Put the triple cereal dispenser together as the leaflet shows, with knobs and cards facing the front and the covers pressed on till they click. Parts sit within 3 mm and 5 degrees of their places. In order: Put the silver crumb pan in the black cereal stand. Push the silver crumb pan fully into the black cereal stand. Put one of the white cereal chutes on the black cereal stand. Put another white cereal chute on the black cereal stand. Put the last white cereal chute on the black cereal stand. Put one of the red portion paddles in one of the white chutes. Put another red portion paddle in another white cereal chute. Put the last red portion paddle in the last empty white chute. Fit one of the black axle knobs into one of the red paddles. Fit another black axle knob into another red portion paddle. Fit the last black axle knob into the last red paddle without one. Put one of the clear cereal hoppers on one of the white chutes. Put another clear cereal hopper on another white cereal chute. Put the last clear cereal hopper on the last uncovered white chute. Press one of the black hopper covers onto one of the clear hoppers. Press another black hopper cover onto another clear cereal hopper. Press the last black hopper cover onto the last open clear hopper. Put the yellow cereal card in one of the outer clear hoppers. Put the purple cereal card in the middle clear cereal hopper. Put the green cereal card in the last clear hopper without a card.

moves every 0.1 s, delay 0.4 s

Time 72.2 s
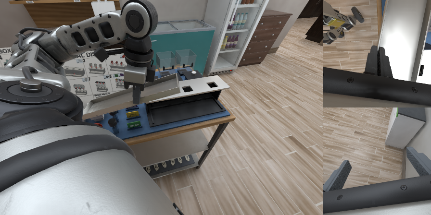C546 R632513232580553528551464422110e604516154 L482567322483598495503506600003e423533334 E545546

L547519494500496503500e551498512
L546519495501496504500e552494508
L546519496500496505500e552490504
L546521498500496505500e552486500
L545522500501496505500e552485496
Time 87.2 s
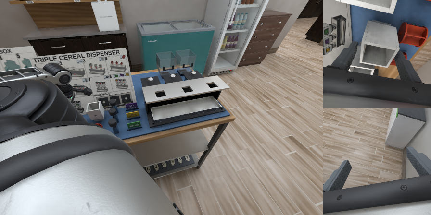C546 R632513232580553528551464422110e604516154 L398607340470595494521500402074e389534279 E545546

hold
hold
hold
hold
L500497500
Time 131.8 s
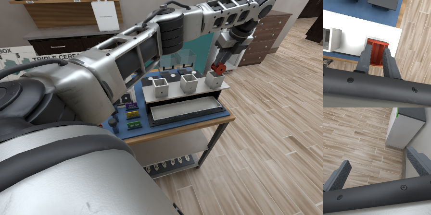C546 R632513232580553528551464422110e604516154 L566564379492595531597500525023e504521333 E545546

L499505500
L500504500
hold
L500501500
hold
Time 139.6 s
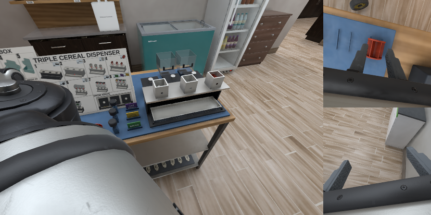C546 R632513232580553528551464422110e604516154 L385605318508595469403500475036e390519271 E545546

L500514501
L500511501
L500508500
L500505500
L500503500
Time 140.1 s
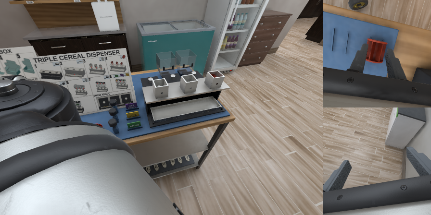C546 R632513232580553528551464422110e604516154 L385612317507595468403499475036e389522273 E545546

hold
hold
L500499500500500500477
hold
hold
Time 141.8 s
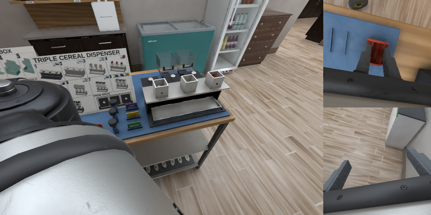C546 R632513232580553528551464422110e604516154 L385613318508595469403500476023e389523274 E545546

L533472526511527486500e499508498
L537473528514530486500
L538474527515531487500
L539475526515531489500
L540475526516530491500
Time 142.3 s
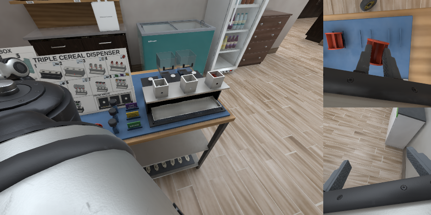C546 R632513232580553528551464422110e604516154 L397598326517596477402519508023e389520271 E545546

L541476526516530492500
L541477525517530494500e500513515
L542479524517530496500
L542479524517529497500
L543480524517529499500
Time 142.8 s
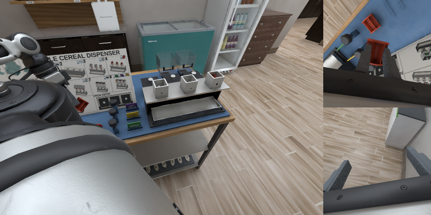C546 R632513232580553528551464422110e604516154 L416585340527596490426527562023e389525274 E545546

L543480523518529500500
L543481522518529502500
L544481522517528504500e510503535
L544482521516528506500e514502539
L544483521516529507500e518500539
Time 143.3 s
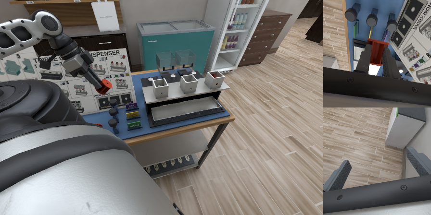C546 R632513232580553528551464422110e604516154 L442572354532595505481501598023e390529287 E545546

L544484520516529508500
L545485519516529510500
L545486518515529512500
L546486518514528513500
L546487517513527513500
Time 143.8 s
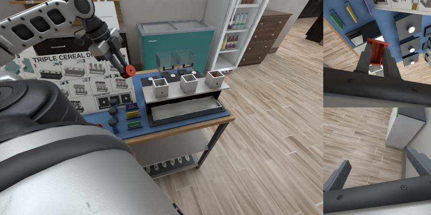C546 R632513232580553528551464422110e604516154 L467561366530594518538471588023e398529307 E545546

L547489515511525514500
L547490513509520514500
L548491511506515512500e552491527
L548495508503509510500e553491522
L547498504501504509500e554493517
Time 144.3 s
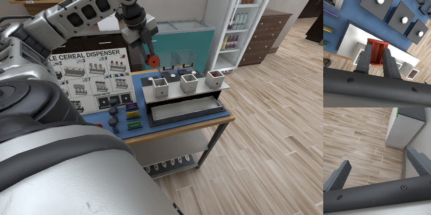C546 R632513232580553528551464422110e604516154 L490554374521593528580467550023e417528330 E545546

L545505496500502509500
L541509490500501509500
L532515486499500508500
L523520483499499507500
L513521485499500505500
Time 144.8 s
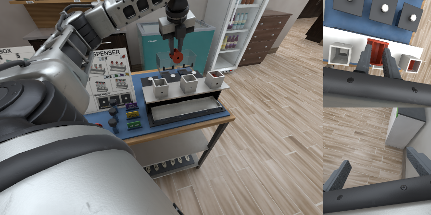C546 R632513232580553528551464422110e604516154 L519551379506594533596485524023e447524344 E545546

L506519489499500503500
L502513494500500502500
L501508498
hold
hold
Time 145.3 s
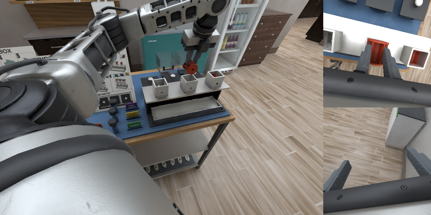C546 R632513232580553528551464422110e604516154 L533560371493595532597499524023e467525346 E545546

L499500500
hold
hold
hold
hold
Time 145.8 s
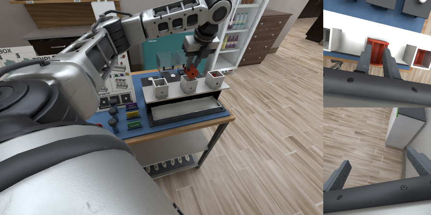C546 R632513232580553528551464422110e604516154 L533563370492594532597500524023e467527346 E545546

L501501500500500499500
L501502500500499498500
L500503500
L500504500
L500506500500500499500
L500507500
L500506500
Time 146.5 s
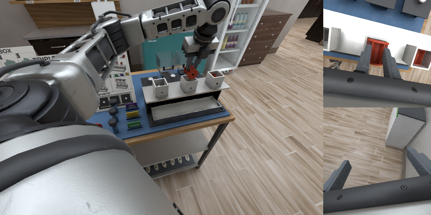C546 R632513232580553528551464422110e604516154 L533564370493595532597498525023e467527346 E545546

L500504500
L500502500
L500501500
hold
hold
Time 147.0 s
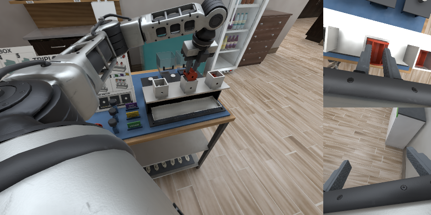C546 R632513232580553528551464422110e604516154 L533567370494595532597497525023e466528346 E545546

L500503500
L500506500
L500511500
L500516500
L500519500
L500519500e499504500
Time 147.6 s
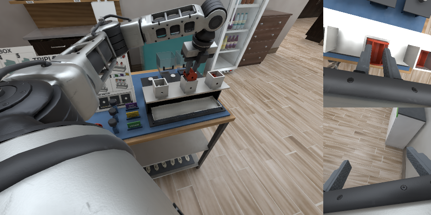C546 R632513232580553528551464422110e604516154 L533568370494595532597497525023e466529346 E545546

L500516500
L500512500
L500507500
L500503500
hold
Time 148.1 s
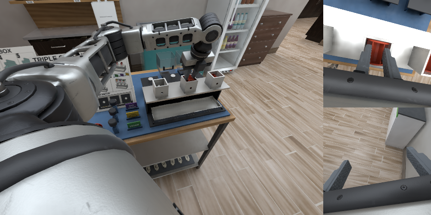C546 R632513232580553528551464422110e604516154 L533576370494595532597498525023e465532346 E545546

hold
L500501500499500500515
L500501500499500500504
L500499499
L500495500
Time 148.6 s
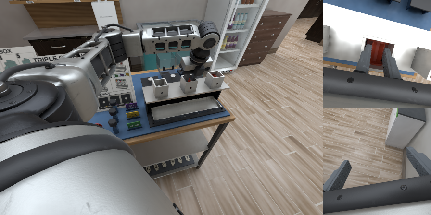C546 R632513232580553528551464422110e604516154 L533580370494595532597497525023e465533346 E545546

L500489500
L500482500
L502476499
L505472498
L511473493498500500500
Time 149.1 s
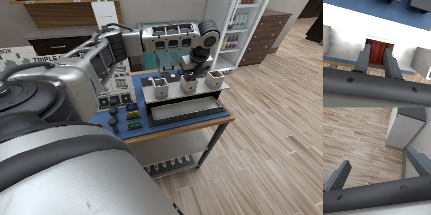C546 R632513232580553528551464422110e604516154 L533579370494595531597498525027e465533346 E545546

L519477487496500499500
L522485480494500499509
L518495472492500498500e515495499
L505503467491500498500e499494500
L489508465490500498500e483498502
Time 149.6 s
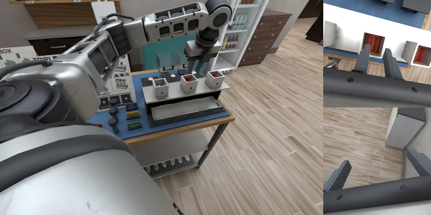C546 R632513232580553528551464422110e604516154 L537566368495596529597498525027e468528346 E545546

L474511467490500497500
L463514472491500498500
L456514476492500498500
L453514479493500498500
L452514482493500499500
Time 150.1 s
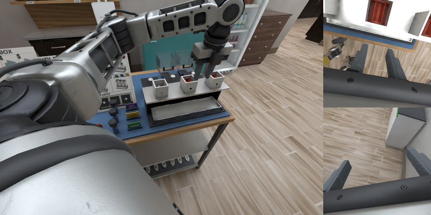C546 R632514232580553528551464422110e604516154 L539566351498599513597498525036e471526345 E545546

L452515484494500499500
L451514486495500499500
L451514487495500500500
L451514488496500500500
L451514489497500500500
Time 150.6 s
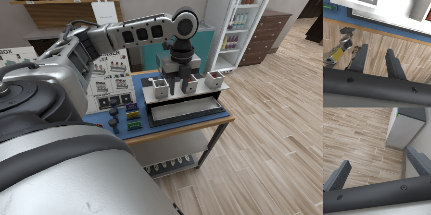C546 R632514232580553528551464422110e604516154 L517573340502600501597498526036e446531344 E545546

L451514490497501500500e455492462
L452514491e458492458
L452514493
L451514494
L451515494
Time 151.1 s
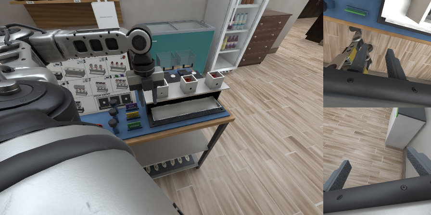C546 R632514232580553528551464422110e604516154 L487581333503600493597499525036e416529329 E545546

L451515496501500501500
L451515497502500501500e484489452
L451515498503500501500e489492455
L452516499504500502500e493492460
L456518500503500502500e496495469
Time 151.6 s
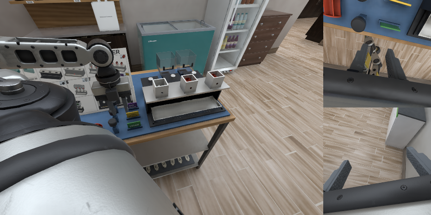C546 R632513232580553528551464422110e604516154 L463588330503600492597499525036e397522303 E545546

L464518500503500501500
L473518501503500501500
L483515501
L492511500
L498507500
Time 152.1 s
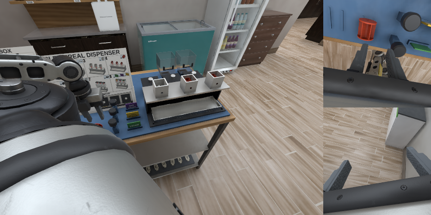C546 R632513232580553528551464422110e604516154 L434598329501600497597500525036e390517280 E545546

L500503500
hold
hold
L500502500
L500504501
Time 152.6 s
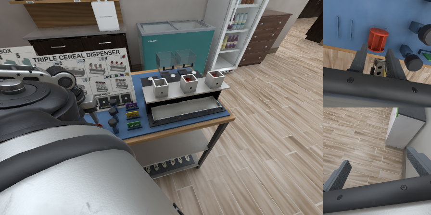C546 R632513232580553528551464422110e604516154 L428605329500600500597500525036e390517277 E545546

L500507501
L501510501501500501500
L500512500
L500514500e500507506
L500514500
L500512500
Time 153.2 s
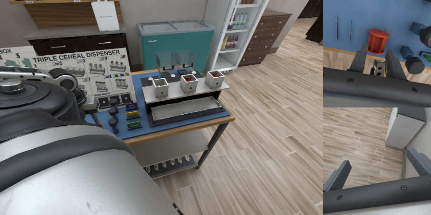C546 R632513232580553528551464422110e604516154 L428607329500600500597500525036e390517278 E545546

L500508500
L500505500
hold
hold
L500500500500500500477
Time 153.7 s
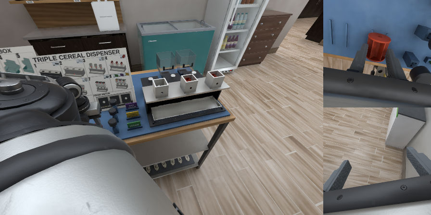C546 R632513232580553528551464422110e604516154 L428614329499600500597501525036e390520282 E545546

hold
hold
hold
hold
hold
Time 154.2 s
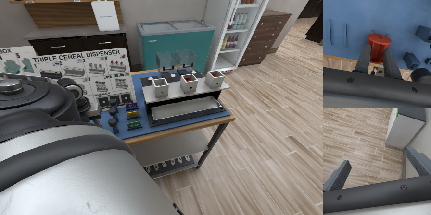C546 R632513232580553528551464422110e604516154 L428615330499600500597500525025e390520282 E545546

L500497500
L500492500
L501484500499497499500
L500476501498493499500e499496489
L500467502497485499500e499496487
L501459502495478499500e500494490
L502453503494471499500e501494494
L504450505493465499500
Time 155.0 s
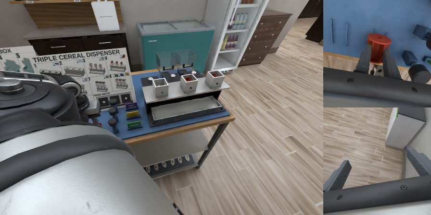C546 R632513232580553528551464422110e604516154 L428612330500600500597500525023e390519281 E545546

L507450505493463500500
L511450505493463502500
L516451505493463503500
L520453505494462503500
L525456506494462504500
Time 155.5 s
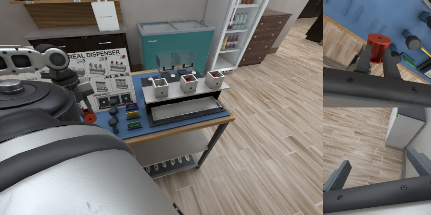C546 R632513232580553528551464422110e604516154 L429588331504600492574503567023e390516276 E545546

L531460506495462504500
L537467507496462505500
L542473508496462506500
L546480510497462506500
L549488511498462506500
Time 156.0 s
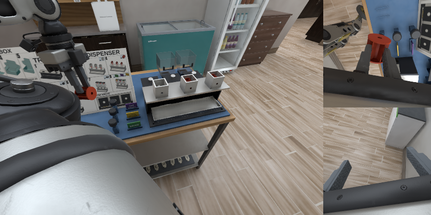C546 R632513232580553528551464422110e604516154 L438561334507599484512515598023e393507283 E545546

L550496513499462505500
L549502515501463505500e526496540
L545506516501466505500e525507541
L539509518502469504500e525505535
L536512520503469504500
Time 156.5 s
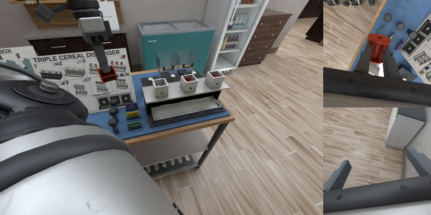C546 R632513232580553528551464422110e604516154 L461547338506599484442517580023e402499301 E545546

L537515524504466504500
L536517527504466504500
L531520527505470503500
L524521525505475502500
L515518519504483502500
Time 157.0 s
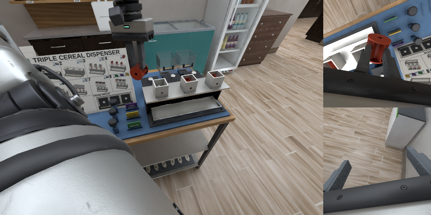C546 R632513232580553528551464422110e604516154 L485551347504599490405507530023e418496320 E545546

L509515512503490501500
L504511506502495500500
L500507502
L499503501
hold
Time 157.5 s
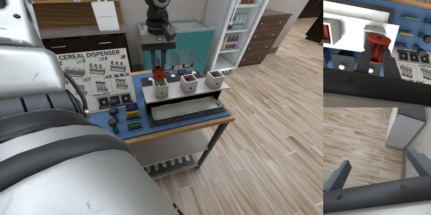C546 R632513232580553528551464422110e604516154 L500561359500600498402499480023e439486326 E545546

hold
hold
L500501500
L500502500
L500503500
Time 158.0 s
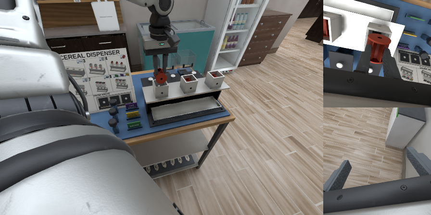C546 R632513232580553528551464422110e604516154 L501564361500600500403500476023e441486328 E545546

L500505499
L500507499
L500507500
L500506501
L500504500
L500502500
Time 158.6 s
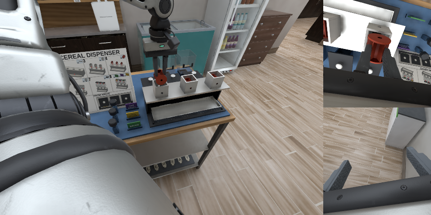C546 R632513232580553528551464422110e604516154 L501566360500600500403500476023e441486328 E545546

hold
hold
hold
L501503500
L500507500
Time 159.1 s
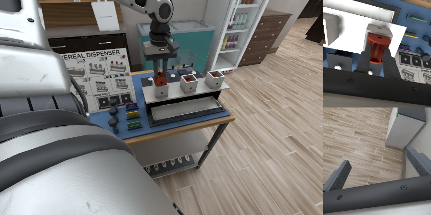C546 R632513232580553528551464422110e604516154 L501568361500600500403500476023e442487329 E545546

L500511500
L500515500
L500518500
L500520500
L500517500500499499500
L500512500
L499507499
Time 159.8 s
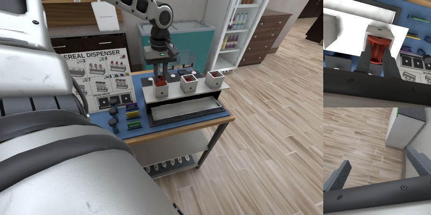C546 R632513232580553528551464422110e604516154 L501572361500600500403500476023e443489330 E545546

L500503500
hold
hold
L500501500501500500515
L500501500501500500504
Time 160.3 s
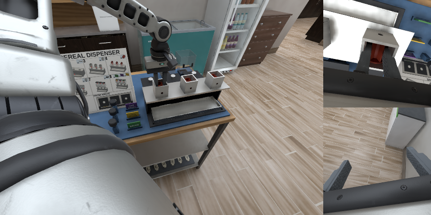C546 R632513232580553528551464422110e604516154 L501581361500600500403500475023e444491332 E545546

hold
L500498500
L500492500
L500485500
L500479500
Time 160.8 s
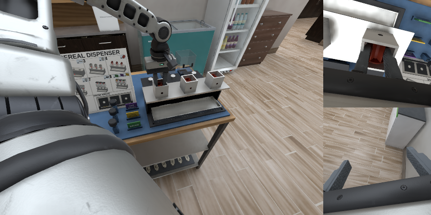C546 R632513232580553528551464422110e604516154 L501581361500600501403500475027e444491332 E545546

L497475501499502499500e492493492
L492474502498504498500
L483479503496506496500
L474488505495510493523
L464501508496513490500
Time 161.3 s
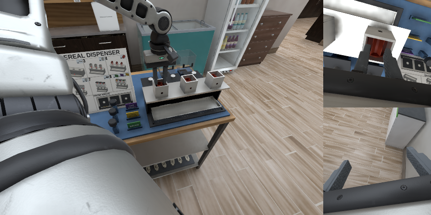C546 R632513232580553528551464422110e604516154 L501574361501600501403501475027e442489331 E545546

L458510510497515489500e453542490
L460515510499516489500e465529486
L463517509502515490500e477509483
L462519509506514491500e481497479
L459520510510514491500e482494477
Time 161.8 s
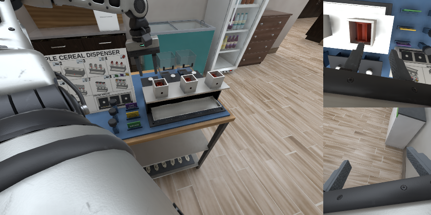C546 R632513232580553528551464422110e604516154 L487567364514599492401513493050e425497326 E545546

L458522509514515492500
L457524506519515493500
L458525500523515494500
L459523492526516495500
L463520485529515497500
